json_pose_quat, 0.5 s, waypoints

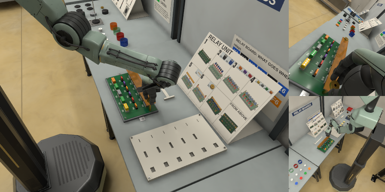R 534 -268 92, 0 0 -100, 13 99 0, 19, tips 19 36 149, 31 74 151, 8 75 151, -14 48 79. Base. Camera 227 -876 784, 30 64 -71, 91 -42 -1
{"arm": {"position": [0.534, -0.268, 0.092], "rotation": [0.002, -0.064, -0.998, 0.002], "gripper": 0.019, "thumb": [0.019, 0.036, 0.149], "index": [0.031, 0.074, 0.151], "middle": [0.008, 0.075, 0.151], "ring": [-0.014, 0.048, 0.079]}, "base": [0.000, 0.000, 0.000]}

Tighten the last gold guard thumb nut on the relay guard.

{"arm": {"position": [0.533, -0.267, 0.091], "rotation": [-0.002, -0.405, -0.914, 0.000], "gripper": 0.002, "thumb": [0.021, 0.051, 0.145], "index": [0.030, 0.066, 0.148], "middle": [0.008, 0.067, 0.147], "ring": [-0.014, 0.048, 0.073]}}
